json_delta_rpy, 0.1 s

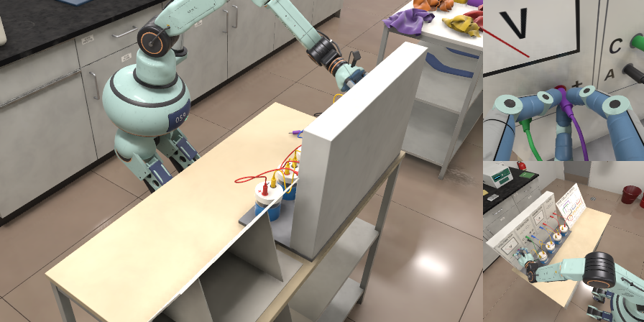R 740 11 217, 87 -42 -25, -49 -67 -57, 7, tips 0 -11 145, 11 6 146, -10 6 146. Base. Camera 994 -1332 984, -36 70 -61, 88 48 2

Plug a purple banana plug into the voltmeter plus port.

{"arm": {"position": {"x": 0.9, "y": -0.6, "z": 0.0}, "grip": 0.08}}
